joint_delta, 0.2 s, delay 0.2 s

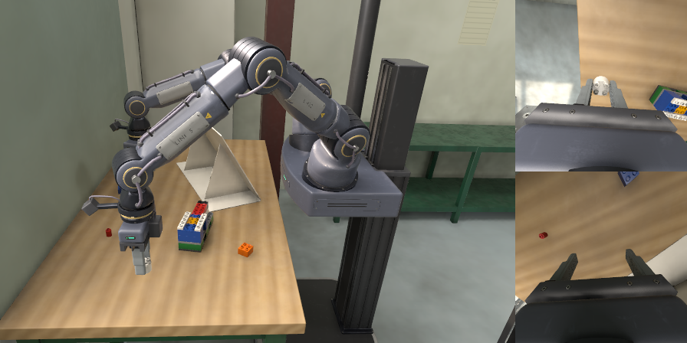R joints -32 81 -34 39 16 72 36, 628 37 930, 0 0 -100, -32 -95 0, 91. L joints 18 48 -14 70 -9 54 -23, 537 451 919, 1 0 -100, -1 -100 0, 30. Torso joints 591. Base. Camera 347 1070 1439, -7 -90 -43, -100 6 4

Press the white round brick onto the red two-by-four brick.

R570484472490515505451500 L501501500500500499500470 B500500500
